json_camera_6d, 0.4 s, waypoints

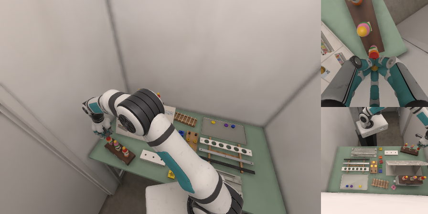R -341 169 822, -4 69 73, -96 -22 16, 13, tips 0 -14 147, 13 -4 147, 8 12 146, -8 12 146, -14 -4 147. Base. Camera 877, 0 -70 -72
{"arm": {"position": [-0.341, 0.169, 0.822], "rotation": [-0.266, 0.693, -0.670, -0.963, -0.218, 0.157], "gripper": 0.013, "thumb": [0.000, -0.014, 0.147], "index": [0.013, -0.004, 0.147], "middle": [0.008, 0.012, 0.146], "ring": [-0.008, 0.012, 0.146], "little": [-0.014, -0.004, 0.147]}, "base": [0.000, 0.000, 0.000]}

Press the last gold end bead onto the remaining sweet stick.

{"arm": {"position": [-0.341, 0.174, 0.826], "rotation": [-0.266, 0.693, -0.670, -0.963, -0.219, 0.156], "gripper": 0.000, "thumb": [0.000, -0.007, 0.143], "index": [0.002, -0.001, 0.140], "middle": [0.003, 0.002, 0.140], "ring": [-0.003, 0.003, 0.141], "little": [-0.003, 0.001, 0.140]}, "base": [0.000, 0.000, 0.000]}
